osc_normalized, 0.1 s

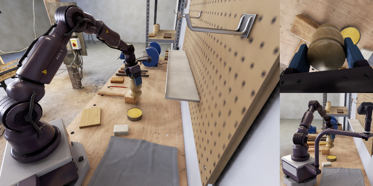R 483 191 1075, 21 -2 -98, -9 -100 0, 69. Camera 119 -405 1428, 46 70 -54, 83 -55 0

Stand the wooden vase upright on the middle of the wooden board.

[-0.143, 0.022, 0.018, 0.001, 0.005, 0.099, -0.26]
